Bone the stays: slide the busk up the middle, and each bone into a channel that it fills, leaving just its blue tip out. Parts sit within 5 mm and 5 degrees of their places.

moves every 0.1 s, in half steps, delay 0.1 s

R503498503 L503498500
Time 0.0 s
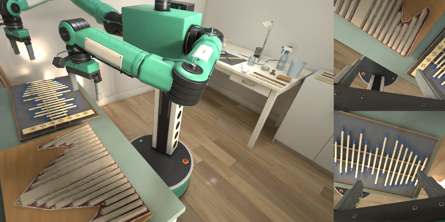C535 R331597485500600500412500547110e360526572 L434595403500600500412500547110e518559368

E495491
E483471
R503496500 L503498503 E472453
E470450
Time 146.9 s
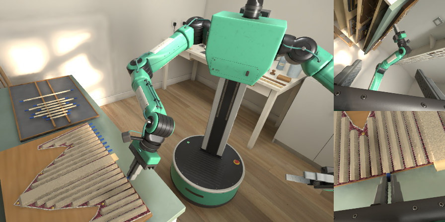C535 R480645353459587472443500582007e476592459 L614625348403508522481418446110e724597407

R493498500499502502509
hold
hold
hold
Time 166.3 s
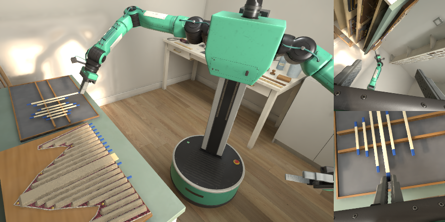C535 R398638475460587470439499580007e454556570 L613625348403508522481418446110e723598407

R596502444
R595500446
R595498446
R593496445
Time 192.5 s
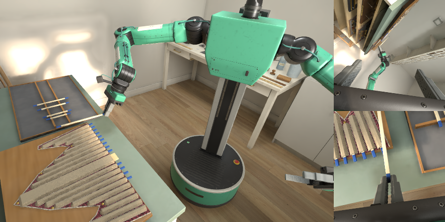C535 R441639429459587472443500582007e446579536 L613625348403508522481418446110e723597407

R588498434500502500500e509532402
R587496436500502500500
R586494438500502500500
R584496437500502500500
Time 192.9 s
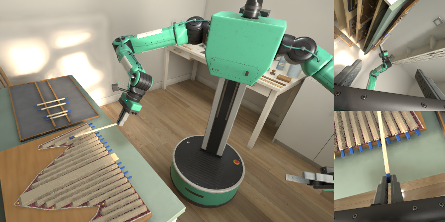C535 R460639415458587473445500583007e448587516 L613625348403508522481418446110e723597407

R584500434500502500500e532528400
R585502432499502502500e538524398
R586502435499502502500e543522401
R587502436498502499500e551522404
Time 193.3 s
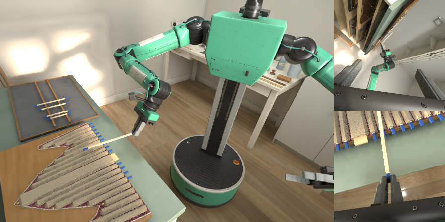C535 R479639400457587474446499584007e454594494 L613625348403508522481418446110e723597407

R583500435498502499500e555518409
R582496437500502500500e558512411
R585494439500502500500e563510412
R588492439e567506415
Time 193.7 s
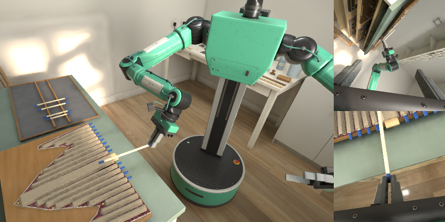C535 R498640385457587474448499585007e466597474 L613625348403508522481418446110e723597407

R588494439498502499500e572504419
R587498440e577502422
R588502442500502500500e581500427
R587502440499502502500e588500432
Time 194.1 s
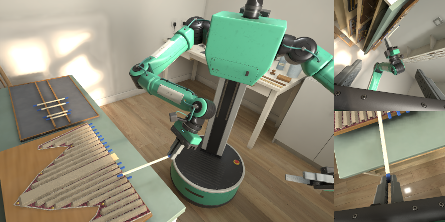C535 R517639371457587475449499586007e481598457 L613625348403508522481418446110e723597407

R586502438497502501500e594496433
R579500440498502499500e587490443
R567498449498502499500e579486452
R545504466
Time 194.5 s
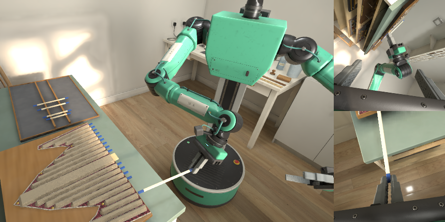C535 R535640358456587476451499587007e500597443 L613625348403508522481418446110e723597407

R519516486
R500524500
R494524501
R496516502
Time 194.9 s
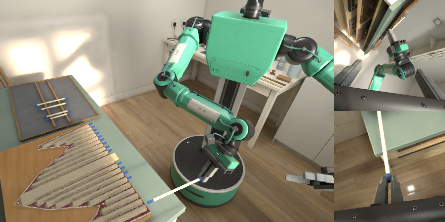C535 R541643353456587476452500588007e508597440 L613625348403508522481418446110e723597407

R499506502
hold
hold
hold
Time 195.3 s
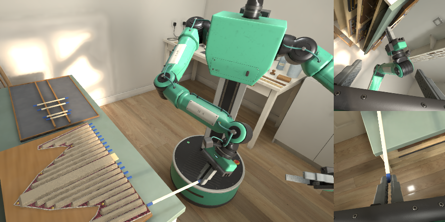C535 R541646353456587476452500588007e508598440 L613625348403508522481418446110e723597407

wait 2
R497496505
hold
R498498503
hold
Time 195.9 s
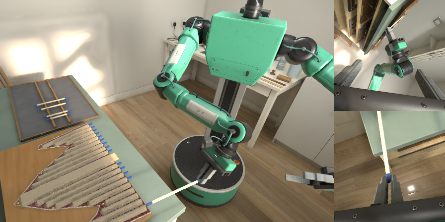C535 R541646353456587476452500588007e508598440 L613625348403508522481418446110e723597407

hold
R501498503
R503498502
R503500502501500498500
R501500498
R493498495
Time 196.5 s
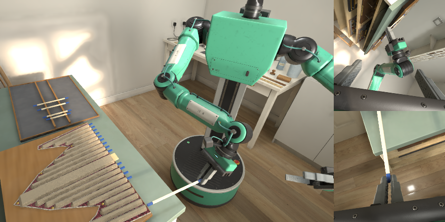C535 R541646353456587476452500588007e508599440 L613625348403508522481418446110e723597407

R487496494
R485498494
R487498494
hold
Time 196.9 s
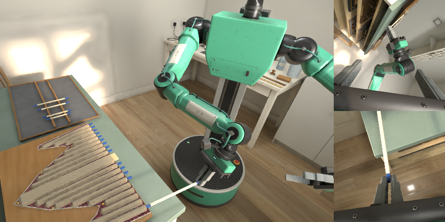C535 R539646351457587477452500588007e508598440 L613625348403508522481418446110e723597407

hold
hold
hold
R476498493
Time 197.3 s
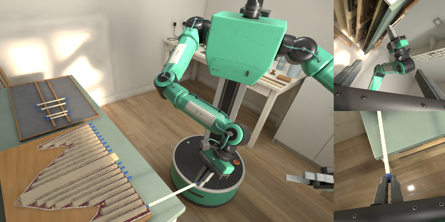C535 R538646350457587477452499588007e508598440 L613625348403508522481418446110e723597407

R450496481
R429496466
R417496455e494474491
R407498451e499470487
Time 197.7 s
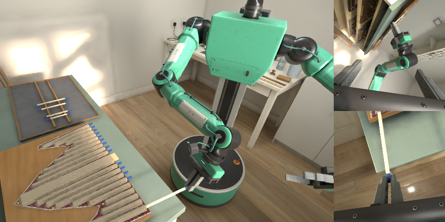C535 R527646344457587477452499588007e506596440 L613625348403508522481418446110e723597407

R404498449
R400498448
R405498452
R430498467
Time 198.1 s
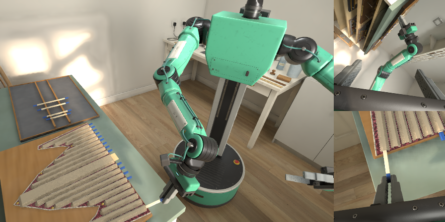C535 R506646333457587477452499588007e507590437 L613625348403508522481418446110e724597407

R462496484
R487496498
R498496503
hold
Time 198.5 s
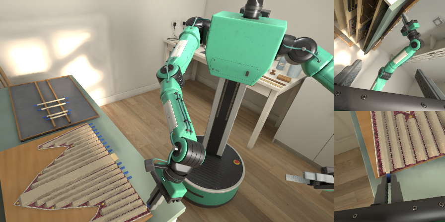C535 R499646329457587477452500587007e511587434 L613625348403508522481418446110e724597407

hold
R498496503500500500514
R498496503500500500509
hold
hold
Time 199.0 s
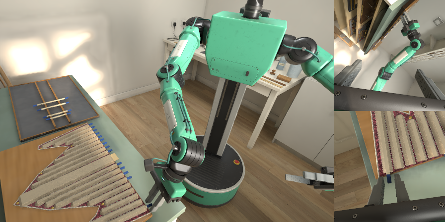C535 R498646329457587477452500587021e511587434 L613625348403508522481418446110e724597407

R504488508
R512468511
R499458526
R471464553e422504536
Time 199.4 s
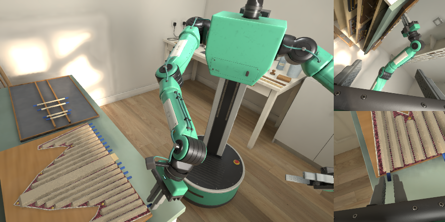C535 R500643330457587477452499587016e509587435 L613625348403508522481418446110e724597407

R444480575500498500500e398512557
R429490587e397518570
R425498589501498498500e406518574
R425500589e413514578
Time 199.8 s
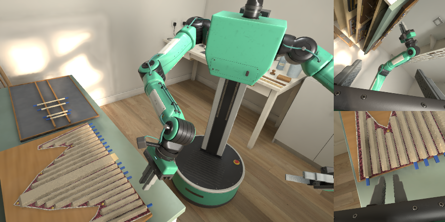C535 R490638343457587476450500587016e488589447 L613625348403508522481418446110e723597407

R429502587500498500500e423510578
R430502588500498500500e430508581
R429502590500498500500e435506584
R427502589e441504586
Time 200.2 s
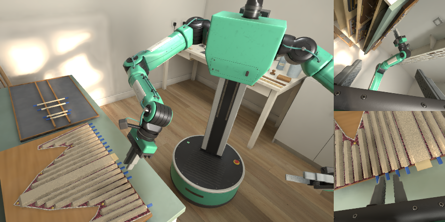C535 R475638362457587475449500586016e470591465 L613625348403508522481418446110e724597407

R427500586501498498500e447498585
R427498589e450492587
R427496589500498500500e454486589
R427496589
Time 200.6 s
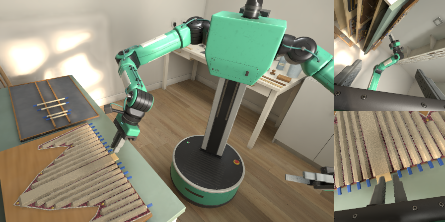C535 R459639381458587474448500585016e457591485 L613625348403508522481418446110e723597407

R424496586502498501500
R426498583500498500500
R426502583500498500500
R426500583500498500500
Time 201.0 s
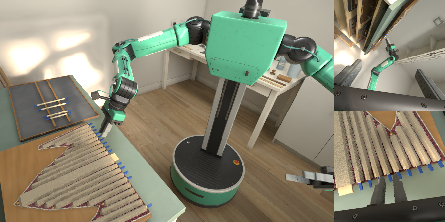C535 R443638399458587473446500584016e449588506 L613625348403508522481418446110e723597407

R425498585500498500500e484470584
R427494586500496500500
R429494587
R432500589500498500500
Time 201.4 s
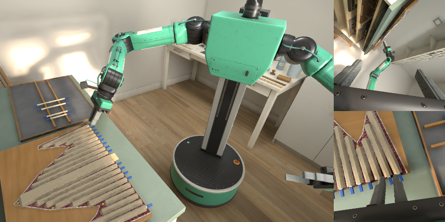C535 R426638417459587472444500583016e446582525 L613625348403508522481418446110e723597407

R434500586500498500500
R431500584500498500500
R428498584500498500500
R427496589500498500500
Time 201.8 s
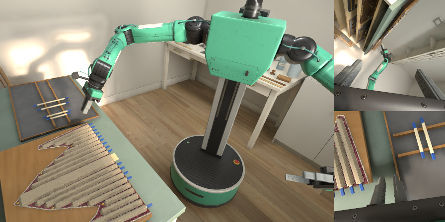C535 R411638436459587472443500582016e446575543 L613625348403508522481418446110e723597407

R427494589500498500500
R429498587500498500500
R427502586500498500500
R428508584500498500500
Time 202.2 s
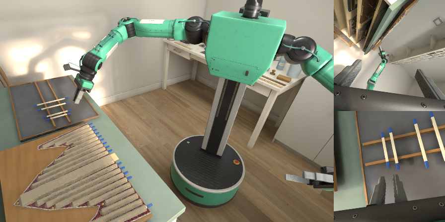C535 R395638455460587471442500581016e448568556 L613625348403508522481418446110e723597407

R429512582499498502500
R431520579
R440524570500498500500
R452528557
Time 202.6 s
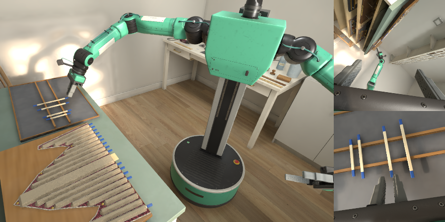C535 R379641472460587470440500580016e450563562 L613625348403508522481418446110e723597407

R469522539502498501500
hold
R502498504
hold
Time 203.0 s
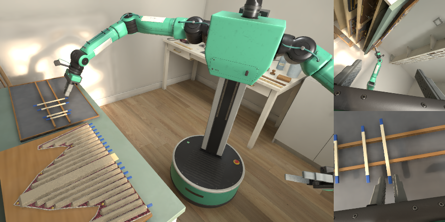C535 R372646481460587470439500579016e451564563 L613625348403508522481418446110e723597407

hold
R502498501
hold
R503498499
R506498499
hold
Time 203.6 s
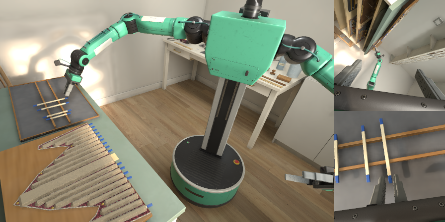C535 R372646481460587470439499579016e451564563 L613625348403508522481418446110e723597407

R502498501
hold
R502500501
R501508506
R503518509
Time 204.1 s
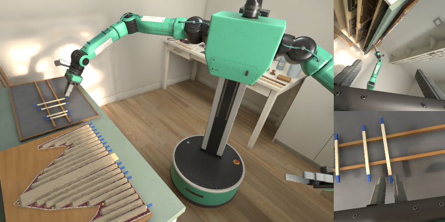C535 R372646480460587470439500579016e451564563 L613625348403508522481418446110e723597407

R504526508
R502524504
R502514501
R503504502
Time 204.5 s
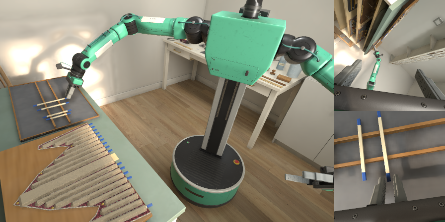C535 R373651482460587470439500579016e450565562 L613625348403508522481418446110e723597407

R502500504
hold
hold
R502498501500500500484
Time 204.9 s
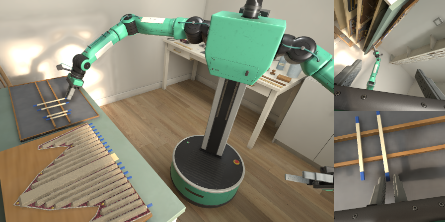C535 R373652482460587470439499579016e450565562 L613625348403508522481418446110e723597407

hold
hold
hold
R502494501
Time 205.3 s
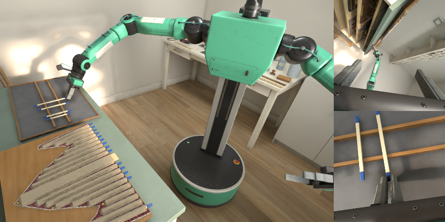C535 R373652482460587470439499579007e450565562 L613625348403508522481418446110e723597407

R502478501
R504460498
R522440486
R543430466
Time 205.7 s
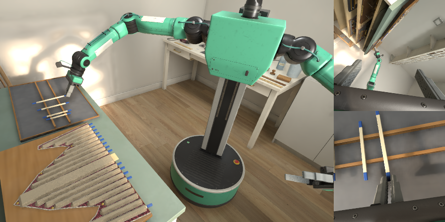C535 R373647481460587470439500579007e451564563 L613625348403508522481418446110e723597407

R564448449500502500500
R577476437
R582494433500502500500
R582500433
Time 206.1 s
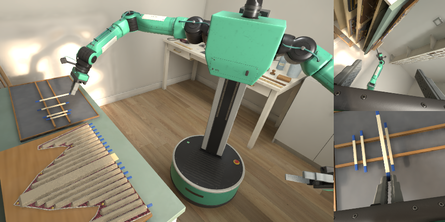C535 R387638470460587471440499580007e451561565 L613625348403508522481418446110e723597407

R582502433498502499500
R582500433e488524465
R583500431500502500500e487522459
R583498431
